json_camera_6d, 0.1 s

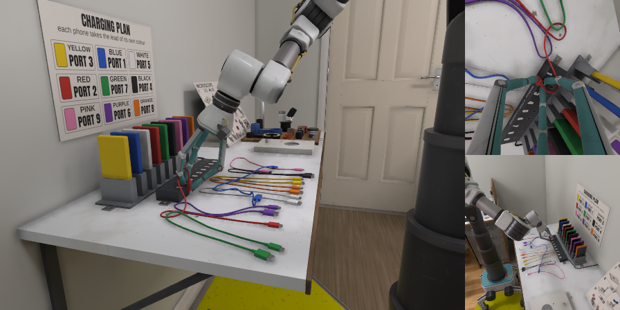R -112 63 751, -45 84 31, -86 -50 12, 13, tips 0 -18 202, 8 5 200, -10 6 200. Base. Camera 286, -2 -97 -25
{"arm": {"position": [-0.112, 0.063, 0.751], "rotation": [-0.256, 0.211, -0.943, -0.857, -0.500, 0.121], "gripper": 0.013, "thumb": [0.000, -0.018, 0.202], "index": [0.008, 0.005, 0.200], "middle": [-0.010, 0.006, 0.200]}, "base": [0.000, 0.000, 0.000]}

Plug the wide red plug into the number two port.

{"arm": {"position": [-0.115, 0.064, 0.755], "rotation": [-0.257, 0.213, -0.943, -0.854, -0.506, 0.119], "gripper": 0.000, "thumb": [0.000, -0.011, 0.200], "index": [0.002, 0.001, 0.199], "middle": [-0.005, 0.002, 0.199]}, "base": [0.000, 0.000, 0.000]}
